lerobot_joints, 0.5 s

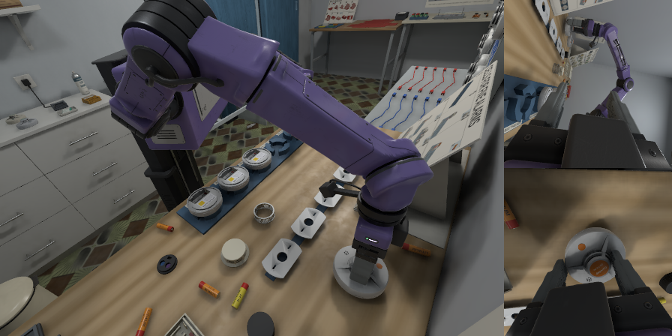R joints 132 29 6 83 -21 -63 44, 550 -409 49, -4 -11 -99, -33 -94 11, 72. L joints 77 74 82 117 19 -53 -10, 429 108 163, 5 -100 0, 0 0 100, 65. Torso joints 731. Base. Camera 435 -666 485, -23 75 -62, 97 19 -13
{"right_j1.pos": 132.0, "right_j2.pos": 28.8, "right_j3.pos": 6.3, "right_j4.pos": 82.8, "right_j5.pos": -21.4, "right_j6.pos": -63.2, "right_j7.pos": 43.6, "right_grip.pos": 77, "left_j1.pos": 76.9, "left_j2.pos": 74.4, "left_j3.pos": 81.6, "left_j4.pos": 116.6, "left_j5.pos": 18.6, "left_j6.pos": -53.1, "left_j7.pos": -10.1, "left_grip.pos": 69, "t1.pos": 731.1, "forward.pos": 0.0, "left.pos": 0.0, "turn_left.pos": 0.0}

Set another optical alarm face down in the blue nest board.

{"right_j1.pos": 141.8, "right_j2.pos": 30.5, "right_j3.pos": 10.3, "right_j4.pos": 93.9, "right_j5.pos": -20.8, "right_j6.pos": -63.8, "right_j7.pos": 43.0, "right_grip.pos": 64, "left_j1.pos": 77.0, "left_j2.pos": 74.4, "left_j3.pos": 81.6, "left_j4.pos": 116.6, "left_j5.pos": 18.5, "left_j6.pos": -53.0, "left_j7.pos": -10.0, "left_grip.pos": 69, "t1.pos": 730.5, "forward.pos": 0.0, "left.pos": 0.0, "turn_left.pos": 0.0}
